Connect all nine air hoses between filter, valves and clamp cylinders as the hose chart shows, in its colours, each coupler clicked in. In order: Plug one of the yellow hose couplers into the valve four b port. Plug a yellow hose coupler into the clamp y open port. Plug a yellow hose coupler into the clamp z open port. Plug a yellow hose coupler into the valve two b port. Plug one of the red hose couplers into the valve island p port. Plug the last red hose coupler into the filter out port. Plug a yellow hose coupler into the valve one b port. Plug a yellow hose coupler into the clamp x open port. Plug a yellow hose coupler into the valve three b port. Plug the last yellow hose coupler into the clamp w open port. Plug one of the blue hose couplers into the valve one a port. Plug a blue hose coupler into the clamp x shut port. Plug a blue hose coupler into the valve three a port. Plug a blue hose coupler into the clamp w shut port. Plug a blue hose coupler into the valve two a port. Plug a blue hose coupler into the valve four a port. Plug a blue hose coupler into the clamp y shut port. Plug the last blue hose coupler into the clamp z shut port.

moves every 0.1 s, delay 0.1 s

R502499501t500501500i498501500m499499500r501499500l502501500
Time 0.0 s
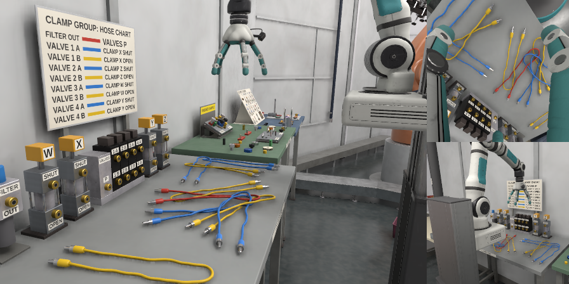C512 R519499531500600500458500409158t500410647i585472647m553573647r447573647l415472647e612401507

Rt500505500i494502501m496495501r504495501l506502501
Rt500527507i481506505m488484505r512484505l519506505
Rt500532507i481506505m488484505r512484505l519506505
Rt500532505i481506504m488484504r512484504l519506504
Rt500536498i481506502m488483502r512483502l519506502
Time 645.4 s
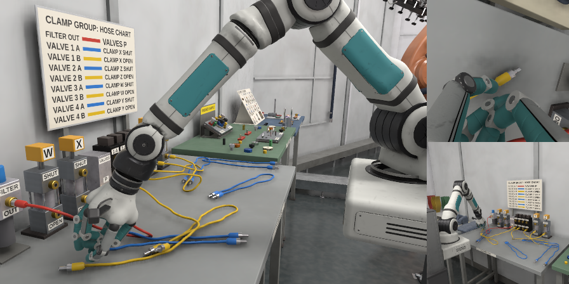C512 R437588397454588491455485588023t500484646i480507593m516521646r490513647l512504624e542465415

Rt500498501
Rt500498501
hold
Rt500499501
hold
R500500501
R500502501500499500500
R499504501500498500500
R498505501500498500500
R499505501500498500500
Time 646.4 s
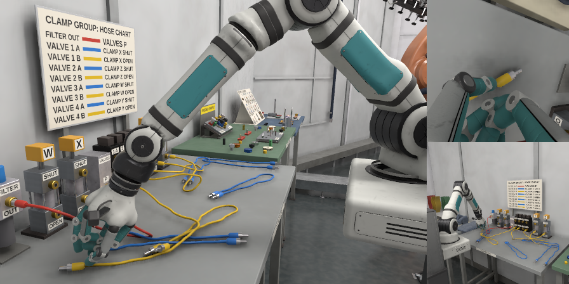C512 R436590397454589490453485587023t500484647i480507593m516521646r490513647l512504624e540467415

R500505501
R500504501
R501503500
R501502500
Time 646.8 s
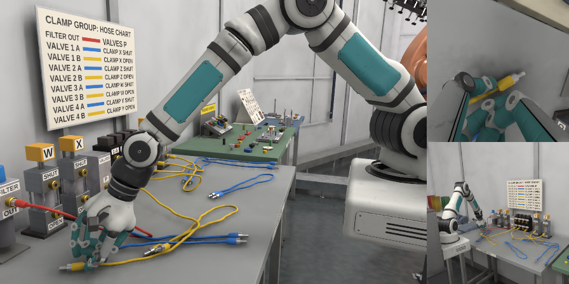C512 R435592397455589490452486587023t500484647i480507593m516521646r490513647l512504624e539468415

R501502501
R501500501
R502500501500499500500
Rt500501499
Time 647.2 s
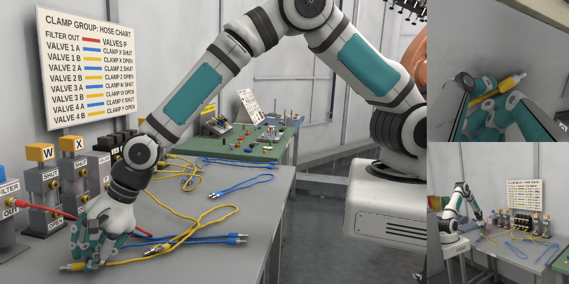C512 R435593397455588490452485586022t500484646i480507593m516521646r491513647l512504624e539469415

hold
Rt500508499r505493499
Rt500507500
R501499500t500504501r504492499
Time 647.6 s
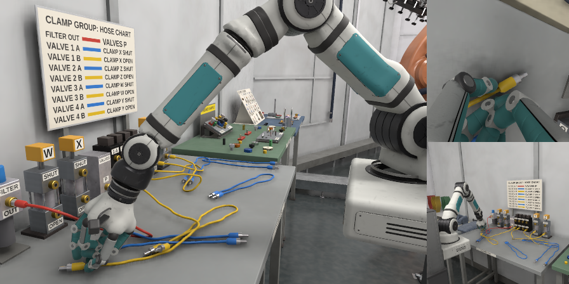C512 R436593398455589489451485586017t500489645i480507593m516521646r493510646l512504624e539469415

Rt500500501r503492498
Rr503492498
Rt500504497r501497499
Rt500507494r500500499
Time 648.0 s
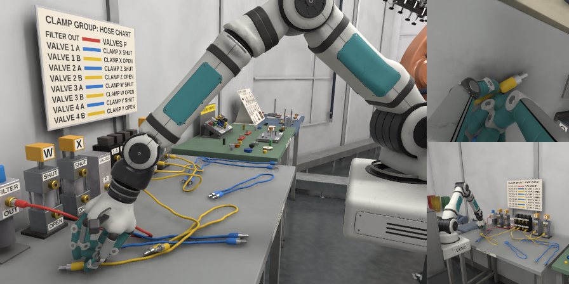C512 R436593397455589489451485586014t500489647i480507593m516521646r495506647l512504624e539469415

Rr499502499
Rt500508494r499502499
Rt500505497r498502499
Rt500504497
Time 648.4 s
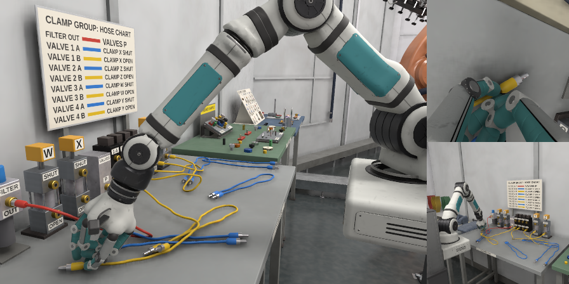C512 R436593397455589489451485586013t500494643i480507593m516521646r494510647l512504624e539469415

Rt500502498r498497500
Rr500497500
Rr501495500
Rr501494500
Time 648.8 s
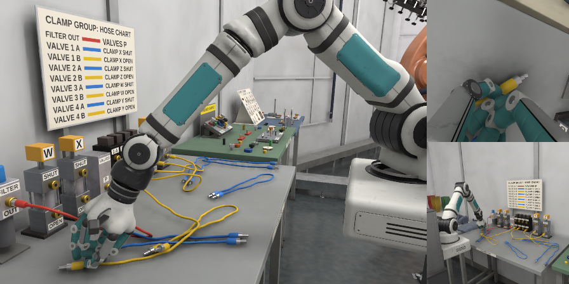C512 R436593397455589489451485586013t500495641i480507593m516521646r493510647l512504624e539469415

Rr502493499
Rr502493498
hold
Rr502495496
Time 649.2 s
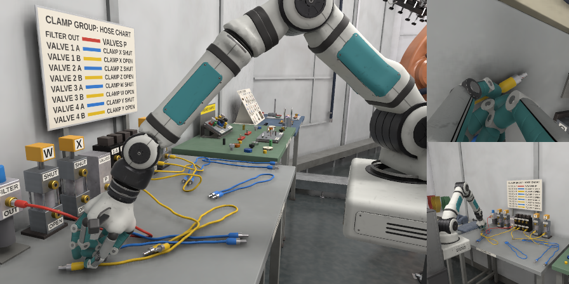C512 R435593397455588489451485586012t500493642i480507593m516521646r494507648l512504624e539469415

Rr500499497
Rt500495500r496504500
Rt500495500r495505500
Rt500496499r494505501
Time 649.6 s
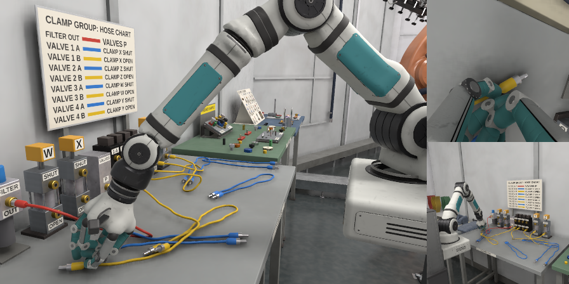C512 R436593397455589489451485586014t500492642i480507593m516521646r493509646l512504624e539469415

Rr493506503
Rt500501499r494503504
Rr499498502
Rr502493500
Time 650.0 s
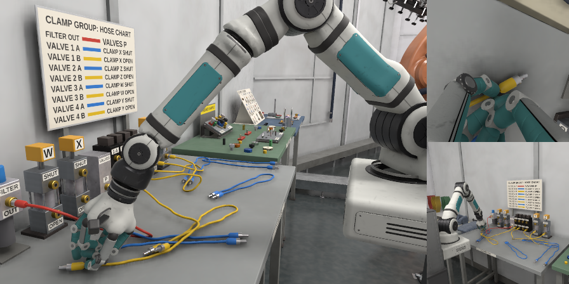C512 R436593397455588489451485586018t500490641i480507593m516521646r491511647l512504624e539468415

Rr503492499
Rt500499500
Rt500499501r499499501
Rt500499501r497504502
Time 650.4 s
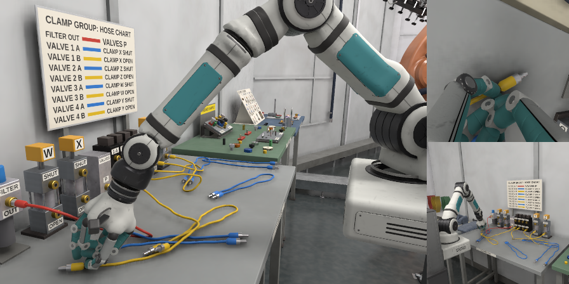C512 R436593398455589489451485586013t500490641i480507593m516521646r494505647l512504624e539469415

Rr494510503
Rt500499501r495509502
Rt500498502r495509502
Rt500498502r493510503
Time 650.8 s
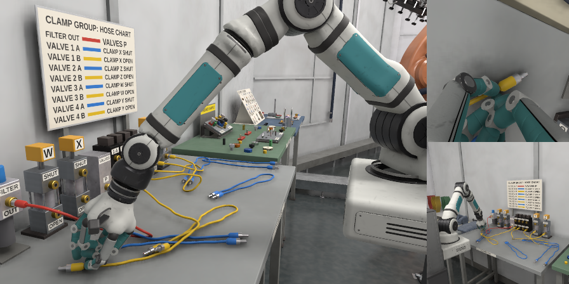C512 R436593397455589489451485586017t500489642i480507593m516521646r493510647l512504624e539469415

Rt500498502r492509504
R501499501499501500500t500498502r492506504
R501499501498501500500r495498502
R501500501496501500500r498492500
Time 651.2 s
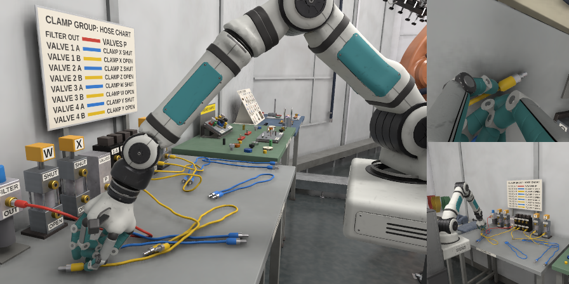C512 R436593397455588489452486587022t500486645i480507593m516521646r491514648l512504624e539468415

R502500501494502499500r499489499
R502500500494502499500t500499501r498488499
R501500499495502499500t500498501r498491499
Rt500498501r498499501
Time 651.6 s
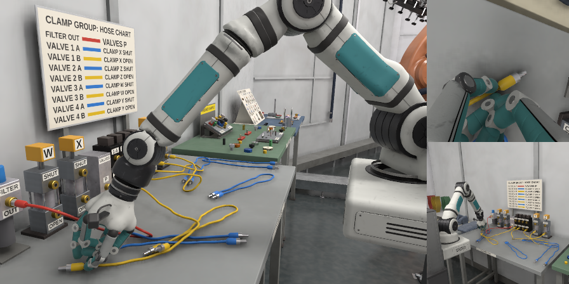C512 R436593397455588484454493589017t500486646i480507593m516521646r492503647l512504624e539469417

R502501500498500500500r497507502
Rr500510501
R501501500t500502499r502512501
Rr502512501
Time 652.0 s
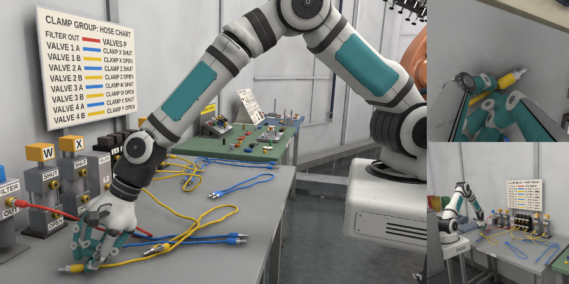C512 R436593397455588482454495589017t500484646i480507593m516521646r494505646l512504624e538469417

Rr498513503
Rr493510505
Rr489503505
Rr488493502
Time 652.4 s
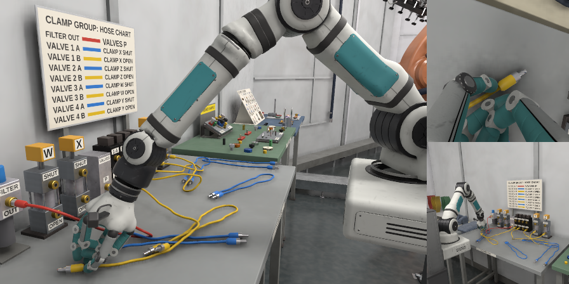C512 R436593397455588482454495589022t500486645i480507593m516521646r496517647l512504624e538469417

Rr491489500
Rt500499500r494486499
Rt500498501r494486498
Rr494491499
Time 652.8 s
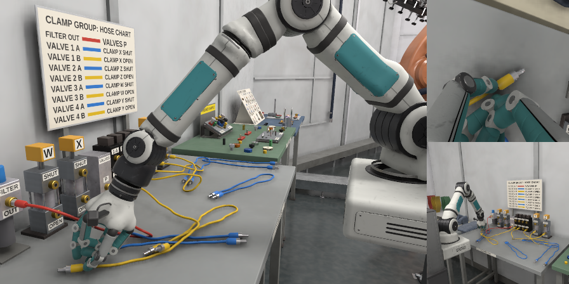C512 R435593397455587482454495589018t500486645i480507593m516521646r492507647l512504624e538469417

Rr493500502
Rr494511505
Rt500501499r498514504
Rt500502499r503516503
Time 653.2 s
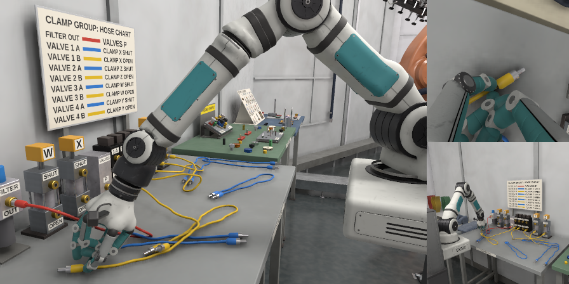C512 R436593397455587482454495589018t500484646i480507593m516521646r492502646l512504624e538469417

Rr504518503
R501500501r500518504
Rr494513505
Rr488502505
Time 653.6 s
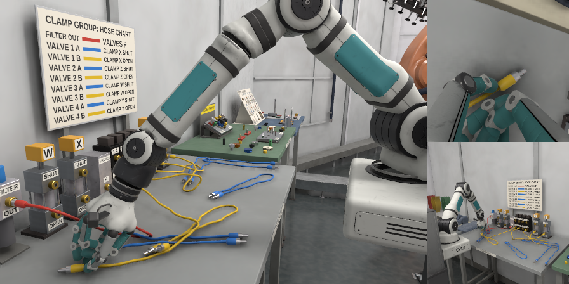C512 R436593397455588482454495589024t500486645i480507593m516521646r498520648l512504624e538469417

Rr488493503
Rt500499500r492488501
Rt500498501r494485498
Rr495484496
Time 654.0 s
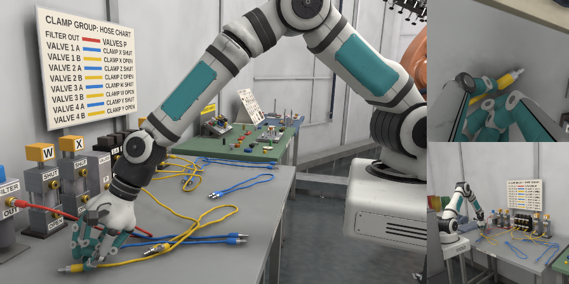C512 R435593397455587482454495589021t500486645i480507593m516521646r495513649l512504624e538469417

Rr493487496
Rt500499501r490493498
R502498500r489503501
R502495500r493508502
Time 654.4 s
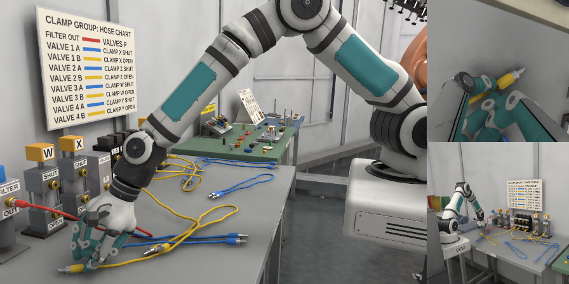C512 R436593397455588482454495589019t500483647i480507593m516521646r491500645l512504624e538469417

R501493500t500502498r498514504
R501493501t500502498r502521506
R501494501t500502498r504509502
Rr503500499
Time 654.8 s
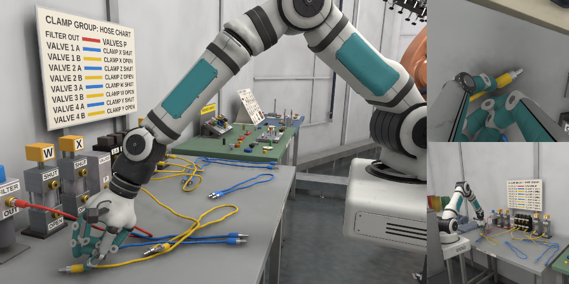C512 R436591397455588482454495589025t500485645i480507593m516521646r488517649l512504624e539467417

hold
Rt500499501r501496498
Rt500498502
R502499500
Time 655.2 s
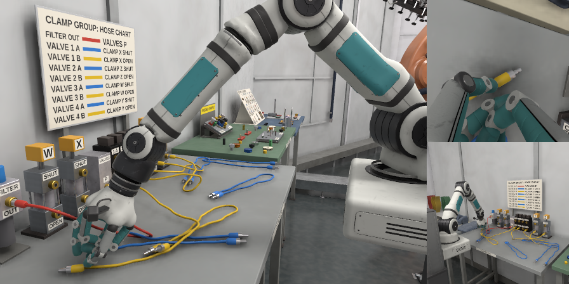C512 R436591397455588482454496589023t500485646i480507593m516521646r491514647l512504624e539467417

R502500500
R502502499
R502503498
R502502498
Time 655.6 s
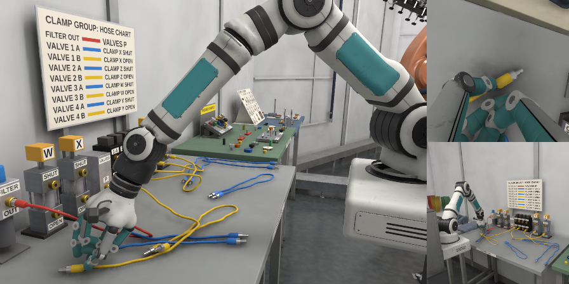C512 R436592397455588482454495589023t500484647i480507593m516521646r491513647l512504624e539468417

R502502499
R503502499
R502502499
Rr498500500
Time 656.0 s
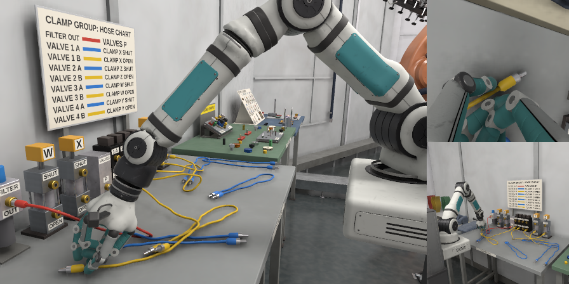C512 R436593396455588482454495589022t500484647i480507593m516521646r492513646l512504624e539468416

Rr497500500
Rr495500501
Rr493500501
Rt500504500r495499502
Rt500508500r503492499
R502500501500500499500r503492499
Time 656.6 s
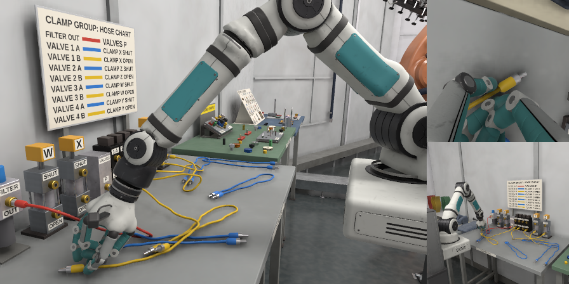C512 R436593396455588482454495589019t500487647i480507593m516521646r492511646l512504624e539468416

hold
R501499500500500500500r501495499
Rr501495499
Rt500507496r502494499
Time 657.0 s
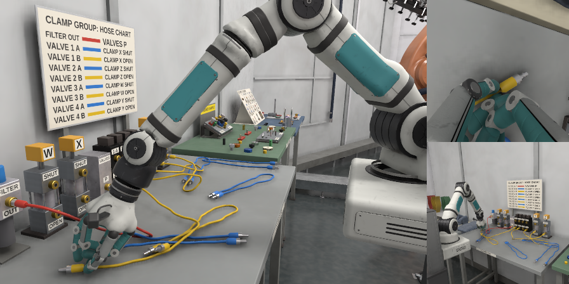C512 R436593396456588482454495589015t500490648i480507593m516521646r494507646l512504624e539469416

Rt500511493
Rr502494498
Rt500513492r502494498
Rt500509494
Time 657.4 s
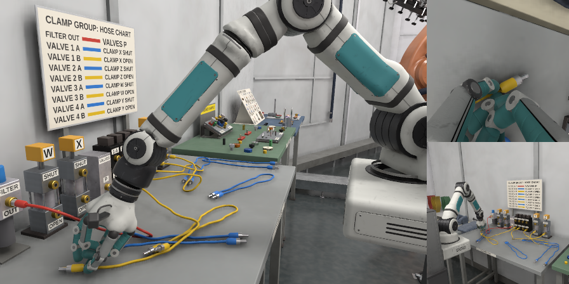C512 R436593396456588482454495589013t500490648i480507593m516521646r494505646l512504624e539469416

Rt500505497
Rt500504498r502494498
hold
Rt500507496
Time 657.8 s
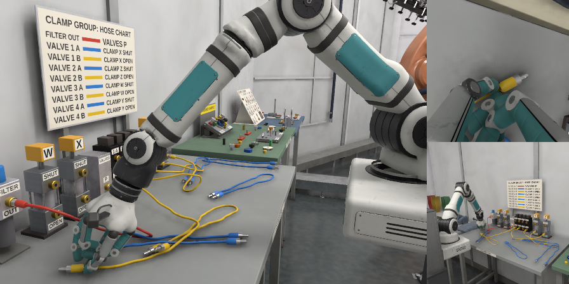C512 R436593396456588482454495589014t500488648i480507593m516521646r495504647l512504624e539468416

Rt500511493r502494497
Rt500513492
R501498500r502493497
R501496500t500509495r502493498
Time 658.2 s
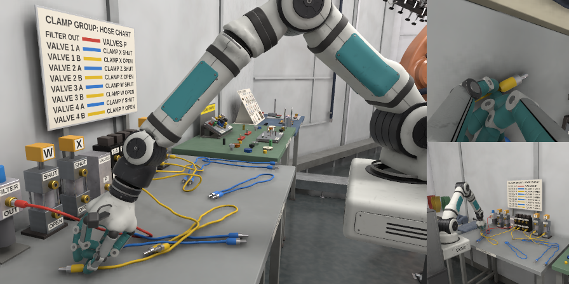C512 R436593396456588482454496589013t500489648i480507593m516521646r495504647l512504624e539468416

R501494500t500506497
R502492501t500503498
R502490501
R501490500
